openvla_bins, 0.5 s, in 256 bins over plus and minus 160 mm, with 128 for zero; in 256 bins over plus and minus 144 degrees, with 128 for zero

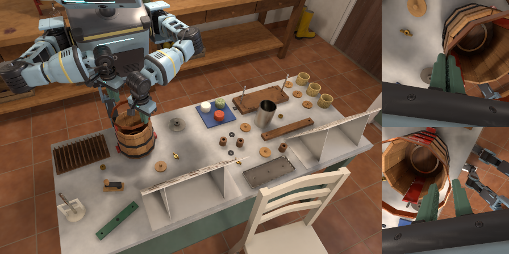R -334 -129 1131, -3 63 77, -84 -43 32, 22. L -198 -30 1118, -2 64 77, -84 -43 33, 3. Base. Camera 1094, 3 -63 -78

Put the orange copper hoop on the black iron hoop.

128 135 140 128 128 128 51 127 127 126 128 128 128 1 128 128 128
